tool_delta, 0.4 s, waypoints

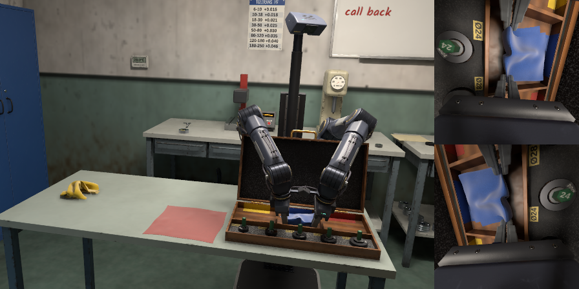R 277 601 1257, 22 93 30, -18 34 -92, 2. L 386 600 1237, -9 93 36, 19 -34 92, 5. Base. Camera 636, 1 24 97, 100 -3 0

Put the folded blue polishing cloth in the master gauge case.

R501500500500500500511 L500500500500500500508 B500500500
